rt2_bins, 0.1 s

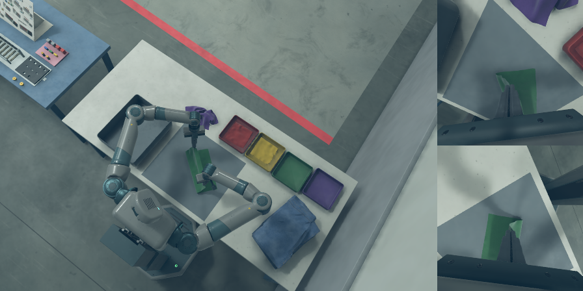R 433 -81 917, -8 7 -99, -77 62 10, 2. L 597 123 916, -26 -16 -95, 71 -70 -8, 1. Base. Camera 24 -356 2976, 30 16 -94, 58 -81 5

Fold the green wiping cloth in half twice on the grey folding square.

0 128 128 128 128 128 128 254 128 128 128 128 128 128 255 128 128 128
